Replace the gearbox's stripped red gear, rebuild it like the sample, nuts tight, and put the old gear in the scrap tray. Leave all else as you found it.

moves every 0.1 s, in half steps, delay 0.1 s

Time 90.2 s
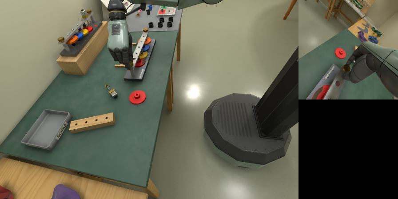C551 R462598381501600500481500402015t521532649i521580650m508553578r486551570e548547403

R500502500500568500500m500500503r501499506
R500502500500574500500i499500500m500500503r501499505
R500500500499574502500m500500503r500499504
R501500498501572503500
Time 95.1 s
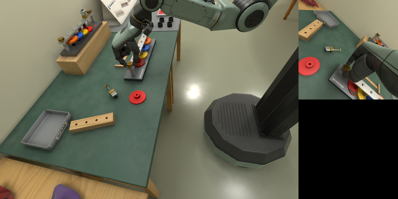C551 R463598381500600500400500501010t521536649i521577650m508554576r487551568e575567391

R497500501498432499500
R497500501497432501500
R497500501497430501500
R497500501498428499500
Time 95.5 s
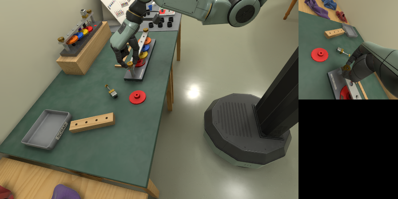C551 R463598381500600501413500451010t521536649i521576650m508554576r487551568e570565396

R497500501499426497500t498516496r500501499
R497500501498426496500
R497500498498430496500
R497500498498436499500
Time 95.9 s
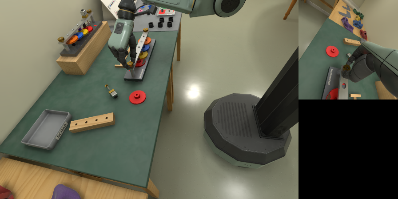C551 R463598381500600501453501412010t521536649i521576650m508554576r487552567e557555401

R498500499498440499500
R498500499499452497500
R498500499499476497500
hold
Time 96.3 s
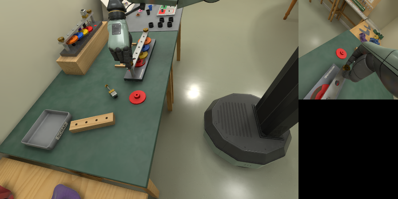C551 R462598381500600500496500400010t521536649i521576650m508554576r487552567e545542403

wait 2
Rt499509498i501492498
Rt500501500i500499500
Rt500499500i500501500
hold
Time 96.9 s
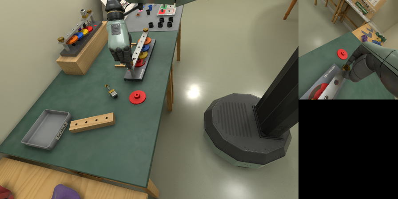C551 R462598381500600500498500400012t521535649i521577650m508554576r487552567e544541403

Rt500499500i500501500
Ri500501500
Rt500498500i500503500
hold
Ri500501500
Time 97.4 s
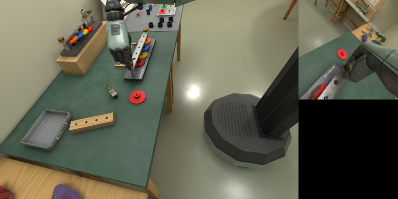C551 R462598381500600500498500400014t521533649i521579650m508554576r487552567e544541403

Rm500499505r500498504
R500500500500512500500t499500499m500498508r500499506
R500500500500536500500m500498509r500499508
R502500501500554500500i499500500m500498505r500499507
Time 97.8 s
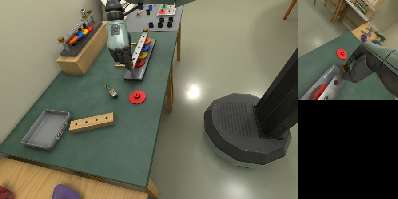C551 R462598381500600500494500400015t520532649i521580650m508552580r487550571e545542403

R502498501500562500500m500499504r500499506
R500500500500568500500m500500503r500499504
R501502498500572500500m499502504r500499502
R501502498502574501500m499501502
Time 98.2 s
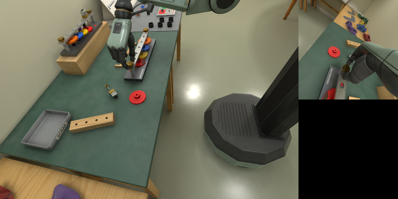C551 R462597381501600500450500414015t520532648i520581650m508551587r487549579e557555401

R500500500502574501500m500501502
R501500498500570500500
R500502500502568501500
R500502500502568501500
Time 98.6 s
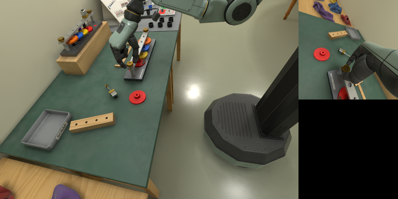C551 R463597381501600499411501454015t520532648i520581650m508552589r487548579e569564397

R500502500502568501500
R500502500502566501500
R500502500502568501500
R498500499503568499500
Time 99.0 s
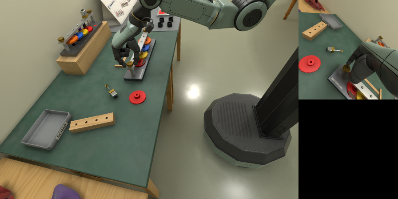C551 R463598381500600498400500505015t520532648i520581650m508552590r487548579e575567391

R499500497501568498500
R501502498501570498500
R500502500504574498500
R500500500502574497500
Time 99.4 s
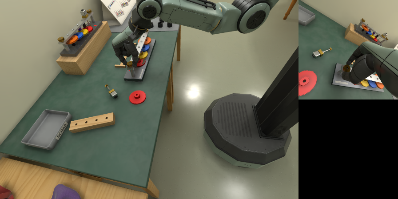C551 R463598381499600498417501555016t520532648i520581650m508552590r487548579e572565384

R498498499501576498500
R498500499501578498500
R501500498502576497500
R501498498502568497500
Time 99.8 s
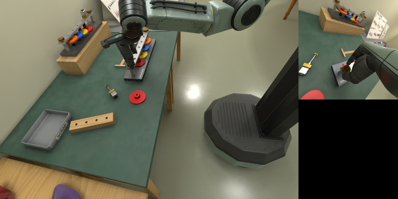C551 R463598381498600498462501592016t520532648i520581650m508552590r487548579e561557377

R500498500501560498500
R500500500499556497500
R500498500499548497500
R500496500501526498500
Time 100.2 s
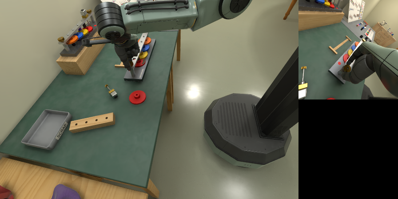C551 R463598381498600499510501600016t520532648i520580650m508552590r487548579e548543373

hold
hold
Ri500499500
Rt500504500i501495500
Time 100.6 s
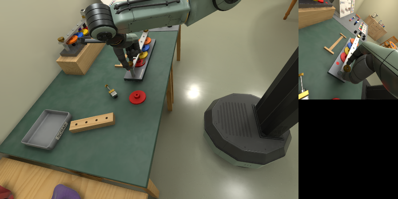C551 R463598380499600500521500598016t520532648i520580650m508552590r487548579e544538372

hold
Rt500504500i501494500
Rt500501500i500497499
R500500500t501507498i501492497m500500498r500500498
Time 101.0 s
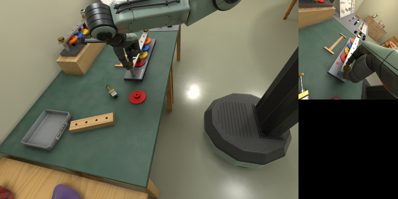C551 R463598381499600500521500598012t520534649i521577651m508552590r487548579e544538372

Rt501513497i502487496m500499496r500500496
Rt501515496i502485496
Ri502485496m500500496r500500496
R500500500500482500500m500500496r500500497
R500500500500458500500m500500496r500500497
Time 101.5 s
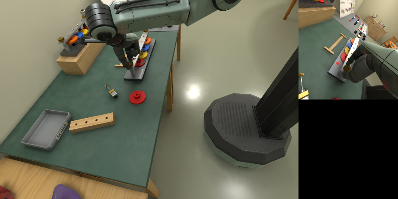C551 R463598381499600500521500598009t520535648i521576650m508551586r487548575e544538372

R500500500500446500500t501514496m500500496r500501497
R502500501500442500500
R502500501500436500500m500500496r500501497
R500502500499426502500
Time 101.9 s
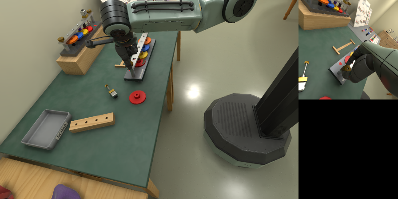C551 R463598381500600499483501599010t520535648i521576650m508552581r487549571e554550375

R500502500499422502500m500501497r500501497
R502500501499424502500
R502502501499426502500
R500502500499426502500m500501499r500501499
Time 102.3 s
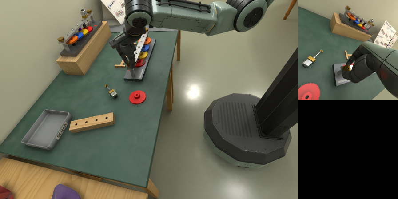C551 R463598381500600499432501573010t520535648i521576650m509553577r487550568e567562381

R500500500499430502500
R501500503499432502500
R499502502500432500500
R499502502498434499500
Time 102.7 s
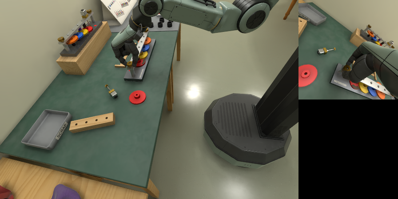C551 R463598381500600500404500527011t521535648i521576650m509554576r487551567e574567388

R501500503497434501500
R499502502497432501500
R499502502498432499500
R499500502498432499500
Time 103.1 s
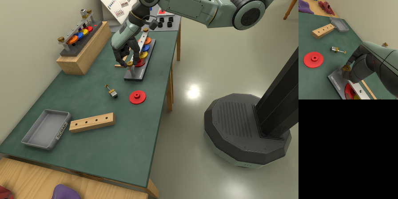C551 R463598381500600500403500475011t521535648i521575650m509554576r487551567e573567394

R499500502498430499500
R499500502498428499500
R499500502498426499500
R497500501498424499500
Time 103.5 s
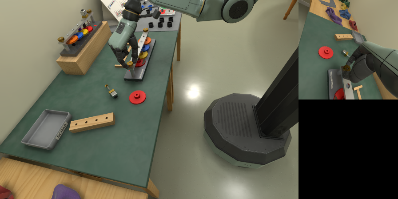C551 R463598381500600501430501429011t521535648i521575650m509554576r487551567e564561399

R497500501499428497500
R497500501499434497500t498515496
R499500502499436497500
R500500500499454497500
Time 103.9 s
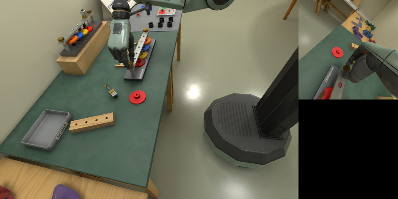C551 R463598381499600501477501403011t522535648i521575650m509554576r487551567e550549402

R498500499498480499500
R498500499498496499500
hold
R498500499
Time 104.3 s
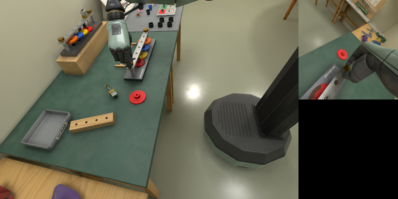C551 R463597381500600500499500400011t521535648i521575650m509554576r487551567e544542403

hold
R497498501
R499496502
R499494502
R497492501
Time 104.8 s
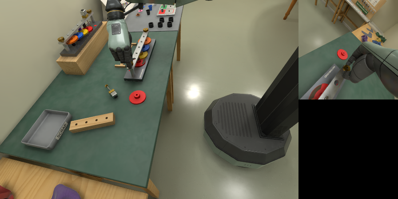C551 R463597381500600500498500400011t521535648i521576650m509554576r487551567e544542403

R500500500
hold
hold
hold
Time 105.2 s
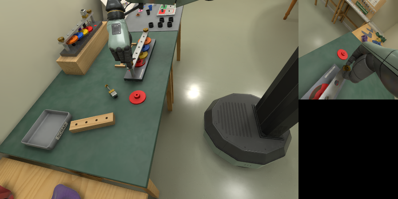C551 R463597381500600500498500400011t520535648i521576650m509554576r487551567e544542403

hold
hold
R497500501t499510497i502490497
Rt500503499i501497499
Rt500499500i500501500
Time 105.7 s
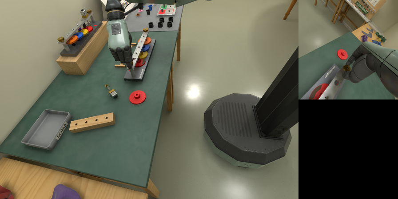C551 R463597381500600500498500400011t520535648i521576650m509554576r487551567e544542403

hold
Rt499499500i499500500
Ri499500500
Rt500498500i500501500
hold
R500500500500506500500t500499500
R500500500500528500500t500501500
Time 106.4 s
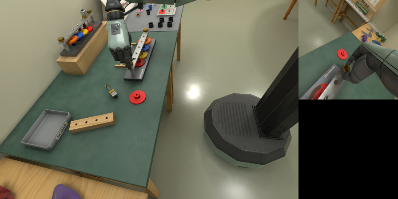C551 R462597381500600500498500400016t520532648i521579650m509554576r487551567e544541403

R502500501500550500500t500501500
R503500499500558500500
R501500498500564500500
R501502498500570500500
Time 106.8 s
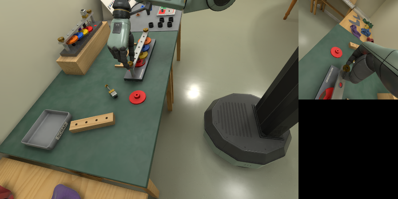C551 R462597381500600500461500408015t520532648i521579650m509554576r487551567e553551402

R501504498500574500500i499501500m500499505r500498505
R501502498500574500500t499500500m500500507r500497507
R500500500500572500500m500500503r500499506
R500500500502570501500m500500503r500499505
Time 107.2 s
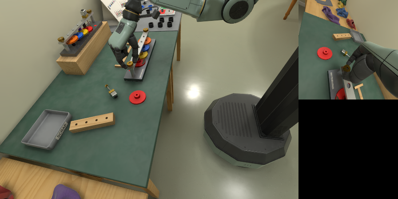C551 R463597381501600499417501444015t520532648i520580650m509553581r487549573e566562398

R501500498502568501500m499500503r500500504
R501500498502566501500m499500503r500499504
R500502500502566501500m500500503r500500503
R500502500503568499500m500500503r500500502
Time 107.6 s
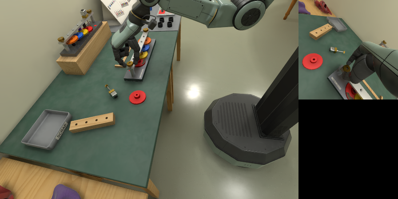C551 R463597381500600499400500493015t519532648i520580650m508553584r487548578e574567393

R501502498501568498500
R499502497501568498500m500500503r500500501
R500502500503570499500
R500502500503572499500m500500502
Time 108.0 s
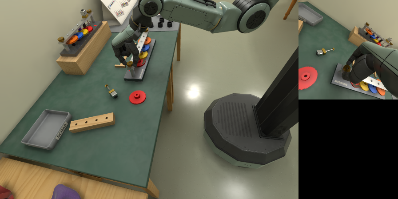C551 R463597381500600498411501545015t519532648i520580650m508553588r487548579e574567387

R498502499501574498500m500500502
R498500499502574497500
R500500500502576497500
R500500500502578497500
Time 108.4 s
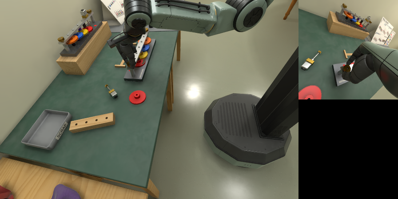C551 R463598381499600498449501586015t519532648i520580650m508552590r487548580e565561380

R501500498502574497500
R501498498501564498500
R500498500499558497500
R502498501499554497500
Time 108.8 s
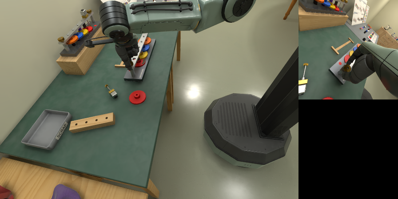C551 R463598380498600499500501600015t519532648i520580650m508552590r487548580e552548374

R502496501501534498500
R500498500
hold
hold
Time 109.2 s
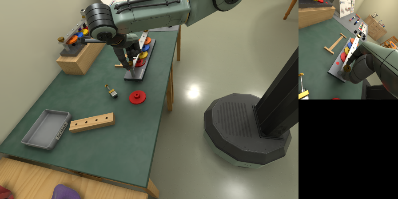C551 R463598380499600500521501598015t519532648i520580650m508552590r487548580e544538372

hold
Rt500503500i501495500
Rt500504500i501494500
Rt500504500i500497500
Rt500501500i500497499
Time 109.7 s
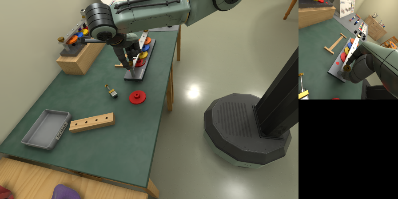C551 R463598380499600500521501598012t520534649i521578651m508552590r487548580e544538372

Rt500506499i501491498m500500498r500500499
Rt501511497i502486496m500499496r500500496
Rt501515496i503483495
Rm500500496r500500496
R500500500500488500500t501515496i503483495m500500496r500500497
